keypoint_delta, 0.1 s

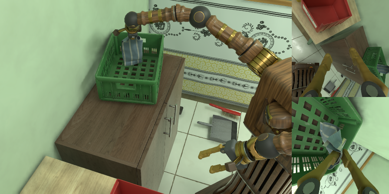R -85 818 1240, -7 79 61, -8 -62 78, 2. L 199 817 482, -69 70 17, -60 -68 42, 50. Camera 1048, -1 72 69, 100 1 0

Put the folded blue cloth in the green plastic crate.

R499516476506507490507515484 L500500500500500500500500500
